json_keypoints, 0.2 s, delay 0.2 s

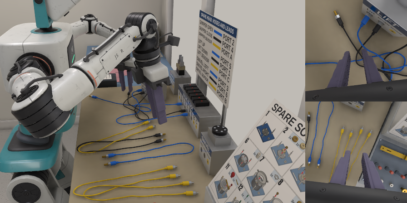R 404 -349 1102, 19 5 -98, 25 -97 0, 27. L 359 294 917, 8 13 -99, 87 -49 0, 27. Base. Camera 270 -1067 1497, 14 89 -43, 99 -15 1
{"right": {"points": [381.1, -354.5, 1219.9, 398.6, -325.9, 1102.3, 410.3, -371.7, 1102.4]}, "left": {"points": [349.6, 277.8, 1035.3, 379.5, 282.2, 916.8, 338.2, 305.6, 916.7]}, "base": [0.0, 0.0, 0.000]}

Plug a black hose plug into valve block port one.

{"right": {"points": [381.1, -354.2, 1219.9, 398.6, -325.7, 1102.3, 410.3, -371.5, 1102.4]}, "left": {"points": [365.1, 352.2, 1032.8, 391.7, 365.3, 914.1, 345.6, 376.7, 914.6]}, "base": [-0.1, 0.0, 0.000]}
